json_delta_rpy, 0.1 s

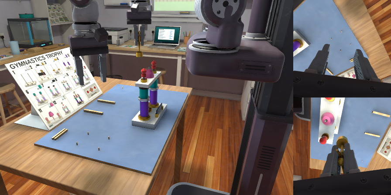R 365 -43 328, 0 -1 -100, 92 39 0, 13. L 381 293 275, 0 0 -100, 71 70 0, 53. Base. Camera 41 790 471, 30 -86 -40, -94 -33 0

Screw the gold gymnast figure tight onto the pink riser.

{"right": {"position": {"x": -6.3, "y": 4.7, "z": 0.0}, "rotation": {"roll": -0.1, "pitch": 0.0, "yaw": -4.0}, "grip": 0.00}}
